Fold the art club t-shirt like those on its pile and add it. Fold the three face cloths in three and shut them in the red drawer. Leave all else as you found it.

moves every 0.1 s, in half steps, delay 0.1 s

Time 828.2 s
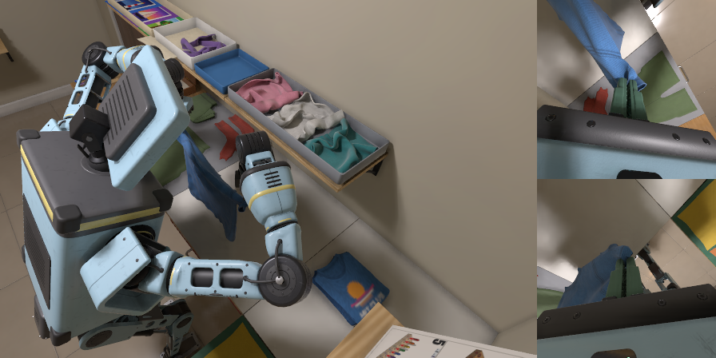C550 R490681377497600497503497400003e509650307 L424681456497600497402498522003e360639495

hold
hold
hold
L500500500
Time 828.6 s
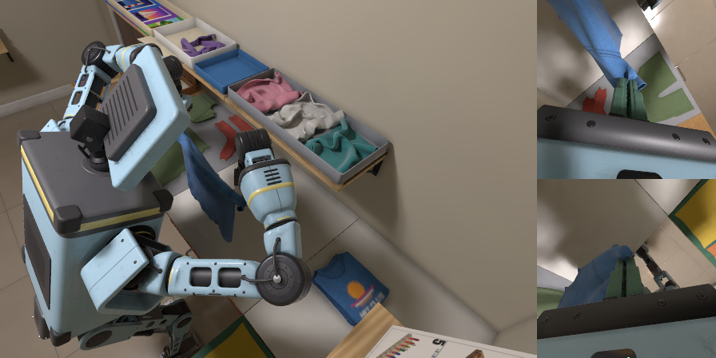C550 R489680376496600497502497400003e509649307 L424679456496600497402497522003e360638495

hold
hold
hold
hold
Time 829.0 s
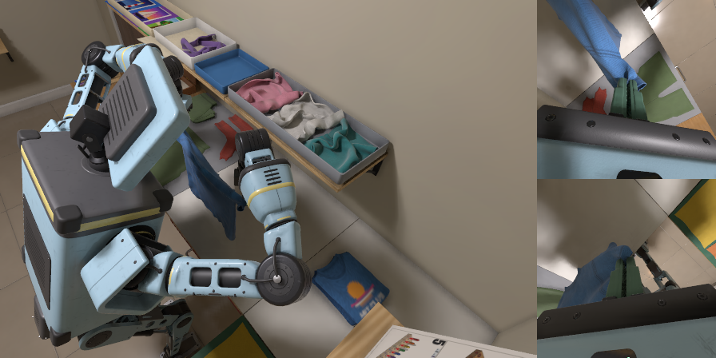C550 R489680376496600497503497400003e509649307 L424679456496600497402497522003e360638495

hold
hold
hold
hold
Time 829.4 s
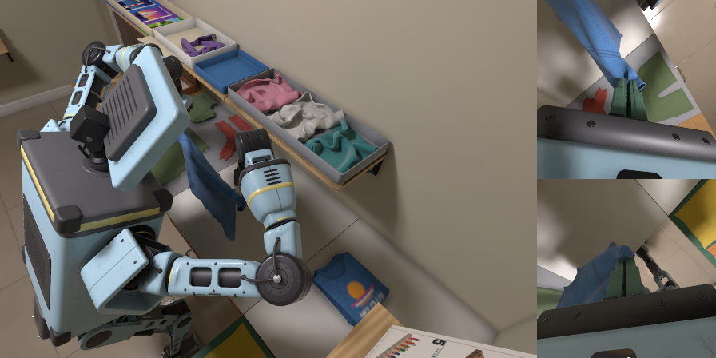C550 R489680376496600497503497400003e509649307 L424679456496600497402497522003e360638495

hold
hold
hold
hold
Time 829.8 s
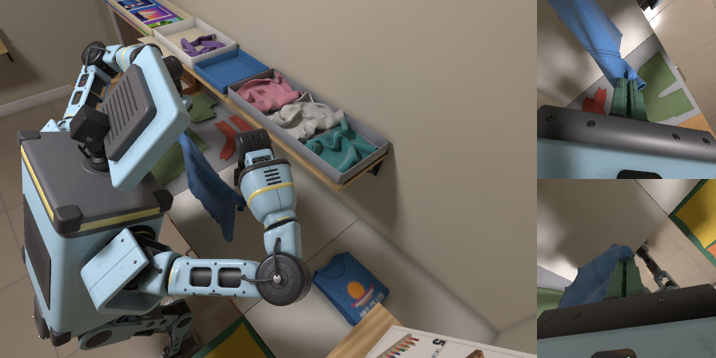C550 R489680376496600497503497400003e509649307 L424679456496600497402497522003e360638495

hold
hold
hold
hold
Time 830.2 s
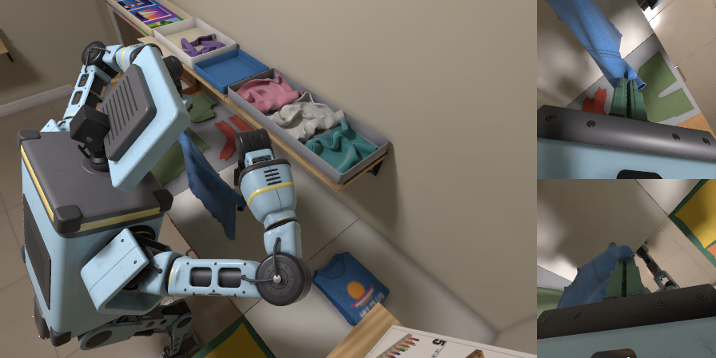C550 R489680376496600497503497400003e509649307 L424679456496600497402497522003e360638495

hold
hold
hold
hold
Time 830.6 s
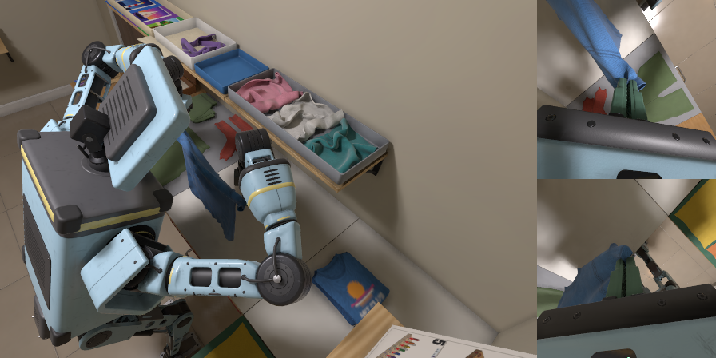C550 R489680376496600497503497400003e509649307 L424679456496600497402497522003e360638495

hold
hold
R493500492499500502500 L492500494499500502500
R484498486498500504500 L484502486498500504500
R478498481497500503500 L479500479497500503500
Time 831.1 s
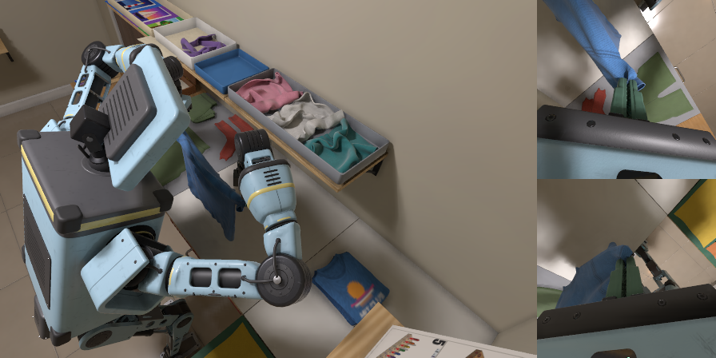C550 R488680375495600496503496400003e509649307 L423680455495600496403496522003e359638495

R475498478497500503500 L478500477496500505500
R475498478496500505500 L477500479495500506500
R479500479495500506500 L479500479495500506500e495492498
R483500484495500506500 L483502484496500505500e496496498
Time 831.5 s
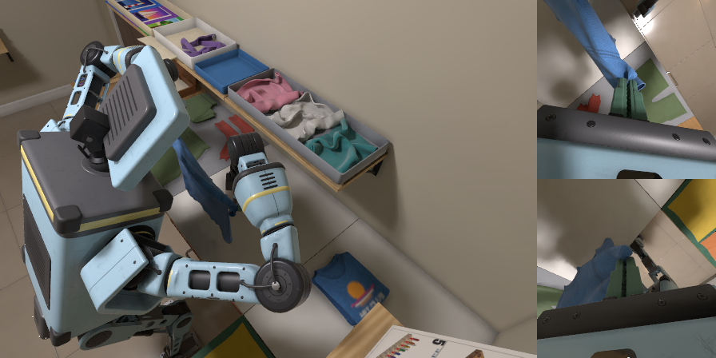C550 R483680370492599493503494400003e508649304 L417680450492599493403493522003e358638495

R489502491496500505500 L489506491498500505500
R500518500 L498520499
R510532507501500498500 L507532508501502498500
R515542511503500497500 L514542513502502495500
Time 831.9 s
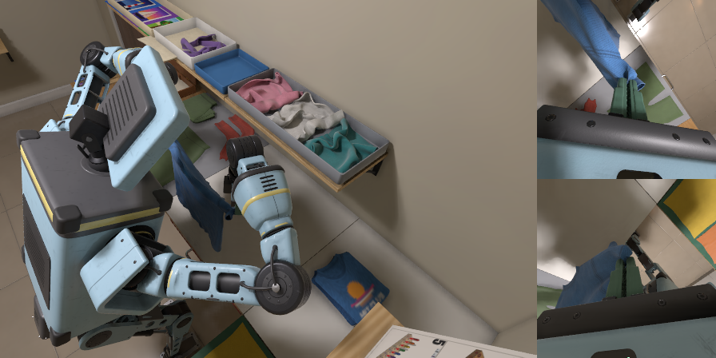C550 R482683370491599492503492400003e509651303 L417684449490599492403492523003e358640496

R516544514504500495500e503516497 L516544514504500495500
R519540517504500495500e503510499 L518540515504500495500
R522534519505500494500 L521536516505500494500
R525532518505500494500 L525532518505500494500
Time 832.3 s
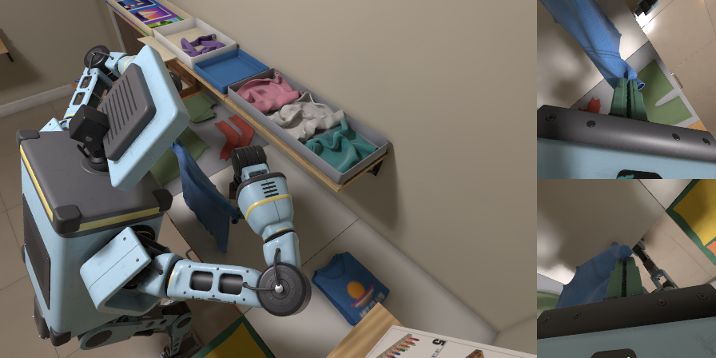C550 R486692373494600495502495400003e510654303 L421692452494600495403495522003e360644497

R527532519505500494500 L527530519505500494500e508508501
R528530520505500494500 L528528521505500494500e509506500
R528528521505500494500 L528528521505500494500
R530526520505498494500 L528528521505500494500
